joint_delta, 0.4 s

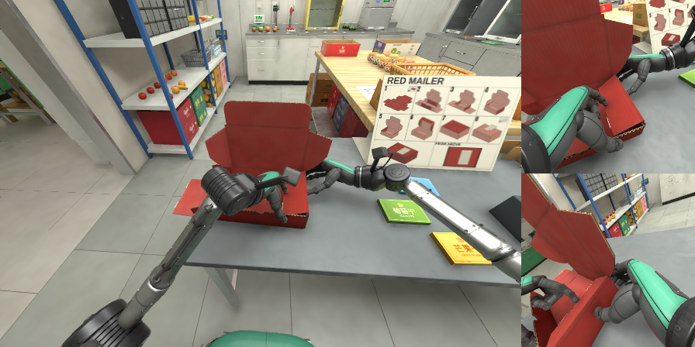R joints 43 50 -40 94 113 -44 8, 544 -97 52, -26 85 -47, 96 29 0, 60, tips 15 9 124, 21 84 126, 4 84 125, -12 85 121, -28 86 110. L joints 28 13 -34 128 15 -86 51, 456 -33 64, -1 -46 -89, -100 6 -2, 51, tips 14 0 124, 15 -89 126, 6 -44 73, -10 -40 65, -21 -40 58. Torso joints 175. Base. Head 4 32. Camera 182 6 440, 71 6 -70, 7 -100 -1

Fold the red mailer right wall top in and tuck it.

R500499499500499500501499t501500500i501497499m500500500r500500500l500500500 L561504498439605456507497t500497500i500500500m500500499r500500500l499500499 B500500500 E500500
